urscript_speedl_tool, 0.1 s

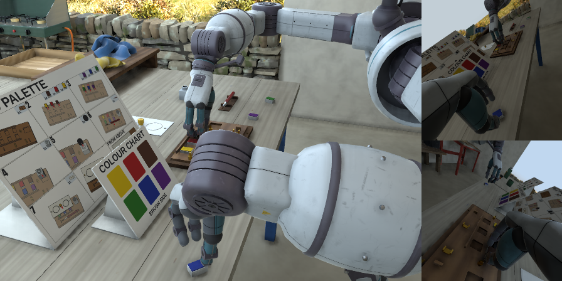R -30 501 990, 0 100 0, -36 0 -93, 17, tips 21 37 153, 30 73 155, 6 76 154. L -23 479 501, 0 100 0, 46 0 -89, 39, tips 21 -28 153, 30 -88 154, 5 -88 154. Base. Camera 540, 0 48 88, 100 1 0

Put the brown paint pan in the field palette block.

speedl(in_tool([-0.008, 0.000, -0.010, 0.00, 0.00, 0.00]), a=5) # right
rq_move(218) # right
set_thumb([-0.001, -0.030, 0.010]) # right
set_index([0.000, 0.031, 0.010]) # right
set_middle([-0.001, 0.029, 0.008]) # right
speedl(in_tool([0.000, 0.000, 0.000, 0.00, 0.00, 0.00]), a=5) # left
rq_move(170) # left
set_thumb([0.000, 0.000, 0.000]) # left
set_index([0.000, 0.000, 0.000]) # left
set_middle([0.000, 0.000, 0.000]) # left
set_base([0.000, 0.000, 0.00])
